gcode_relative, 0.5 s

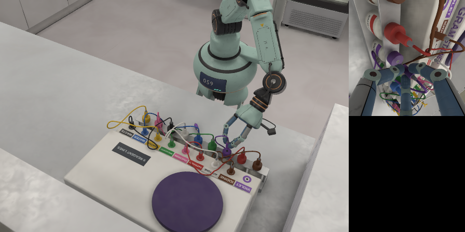R 577 282 141, 64 -27 -72, 61 -40 69, 11, tips 0 -14 147, 12 5 147, -12 5 146. Base. Camera 1347 487 1027, -62 -35 -70, -49 87 1

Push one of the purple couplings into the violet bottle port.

G91 G1 X-0.2 Y1.7 Z-8.3 A-2.1 B-1.7 C0.0 S0.2
